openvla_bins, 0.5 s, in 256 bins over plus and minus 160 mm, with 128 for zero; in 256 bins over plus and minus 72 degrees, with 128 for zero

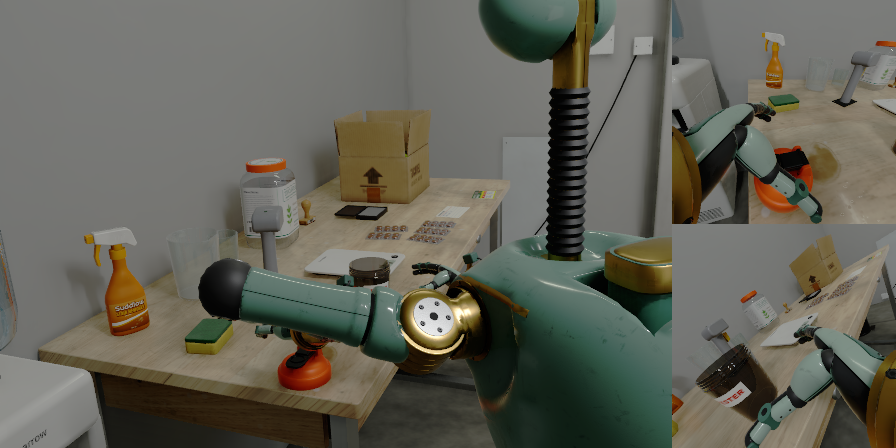R 159 121 1365, -97 21 13, 7 -29 96, 81, tips 12 -31 89, 18 110 90, 3 110 91. L -57 191 1116, 25 39 89, 95 6 -30, 81, tips 13 28 92, 17 -107 93, 3 -107 94. Camera 575, -7 -96 -28

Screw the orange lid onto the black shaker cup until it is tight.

128 128 128 128 128 128 255 128 128 128 128 128 128 128 128 128 128 137 131 128 128 128 255 128 128 128 128 128 128 128 128 128
